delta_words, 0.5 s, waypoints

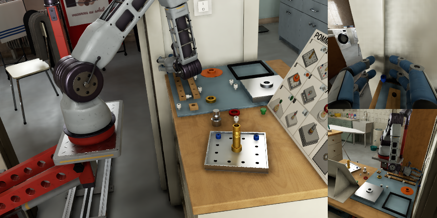R -46 530 1402, -37 19 91, 93 0 37, 31, tips 18 -24 147, 18 24 147, -18 24 147, -18 -24 147. Base. Camera 600, -5 48 87, 99 11 0

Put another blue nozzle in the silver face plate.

R right 1 down 15 away 5 tipaway 0 close 6t500504499i500495499m500497499r500503499 B500500500
